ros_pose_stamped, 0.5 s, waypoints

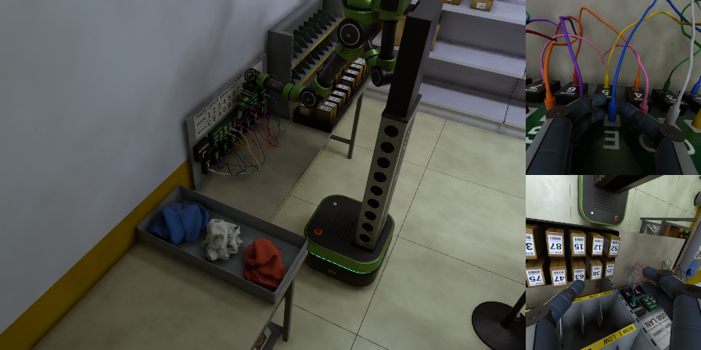R 300 -322 363, 10 47 -88, -24 87 43, 80, tips 0 -49 146, 12 48 147, -12 48 147. L 604 221 197, 12 0 -99, 0 100 0, 20, tips 0 19 146, 12 -18 147, -12 -18 147. Base. Camera -376 1806 1490, 35 -65 -67, -88 -48 1
right_pose: {position: {x: 0.3004, y: -0.3223, z: 0.3634}, orientation: {x: -0.106, y: 0.964, z: 0.233, w: 0.077}}
right_gripper: {position: 0.0800}
right_thumb: {thumb_x: 0.0000, thumb_y: -0.0491, thumb_z: 0.1456}
right_index: {index_x: 0.0115, index_y: 0.0479, index_z: 0.1465}
right_middle: {middle_x: -0.0115, middle_y: 0.0482, middle_z: 0.1465}
left_pose: {position: {x: 0.6042, y: 0.2215, z: 0.1973}, orientation: {x: 0.001, y: 0.998, z: 0.000, w: 0.061}}
left_gripper: {position: 0.0199}
left_thumb: {thumb_x: 0.0000, thumb_y: 0.0192, thumb_z: 0.1455}
left_index: {index_x: 0.0115, index_y: -0.0176, index_z: 0.1468}
left_middle: {middle_x: -0.0115, middle_y: -0.0181, middle_z: 0.1468}
base: {forward: 0.0000, left: 0.0000, turn_left: 0.000}

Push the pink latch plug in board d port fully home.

right_pose: {position: {x: 0.3005, y: -0.3224, z: 0.3634}, orientation: {x: -0.106, y: 0.964, z: 0.233, w: 0.077}}
right_thumb: {thumb_x: 0.0000, thumb_y: -0.0487, thumb_z: 0.1457}
right_index: {index_x: 0.0115, index_y: 0.0478, index_z: 0.1466}
right_middle: {middle_x: -0.0115, middle_y: 0.0481, middle_z: 0.1466}
left_pose: {position: {x: 0.6025, y: 0.2216, z: 0.2124}, orientation: {x: 0.001, y: 0.998, z: 0.000, w: 0.061}}
left_gripper: {position: 0.0198}
left_thumb: {thumb_x: 0.0000, thumb_y: 0.0191, thumb_z: 0.1454}
left_index: {index_x: 0.0115, index_y: -0.0181, index_z: 0.1471}
left_middle: {middle_x: -0.0115, middle_y: -0.0188, middle_z: 0.1468}
base: {forward: -0.0002, left: 0.0000, turn_left: 0.000}
